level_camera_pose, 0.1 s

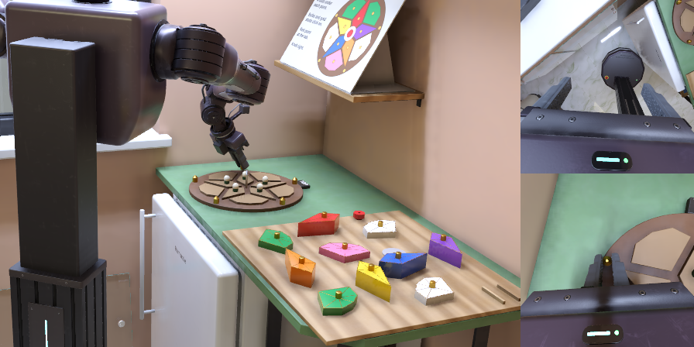R -17 718 2230, 42 84 35, 64 0 -77, 14. L -460 340 2002, 0 100 0, 96 0 -27, 110. Base. Camera 755, 2 32 95, 100 -5 0
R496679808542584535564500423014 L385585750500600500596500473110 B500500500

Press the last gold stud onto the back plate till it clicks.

R496681808542584535564500423000
